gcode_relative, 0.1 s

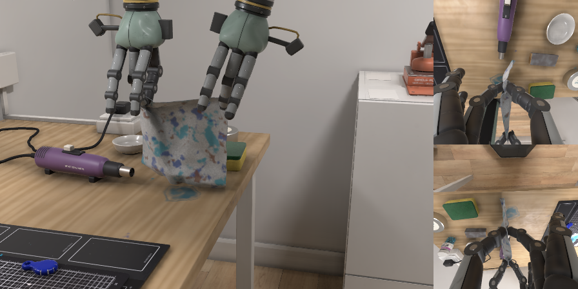R 374 189 167, 14 24 -96, -74 67 6, 0, tips 0 -8 147, 23 85 142, 0 9 147, -23 77 145. L 473 295 165, 0 0 -100, 63 -77 0, 0, tips 0 9 145, 23 -77 145, 0 -5 148, -23 -78 145. Camera -371 639 366, 82 -48 -31, -50 -86 -1

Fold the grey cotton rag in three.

T1 G91 G1 X-1.3 Y1.2 Z-4.4 A0.5 B-0.3 C0.2 S0.0
T2 G91 G1 X-0.1 Y-0.1 Z-3.9 A0.0 B0.1 C-0.6 S0.0
